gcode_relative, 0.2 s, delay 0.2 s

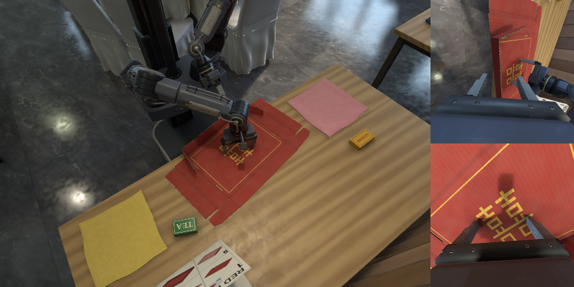R 572 -16 795, 0 0 -100, -37 -93 0, 108. L 378 34 884, 67 1 -74, 74 1 67, 66. Base. Camera 1035 -357 1706, -49 25 -83, 56 83 -8

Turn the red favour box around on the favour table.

T1 G91 G1 X0.4 Y0.1 Z-0.1 A0.0 B0.0 C0.0 S108.1
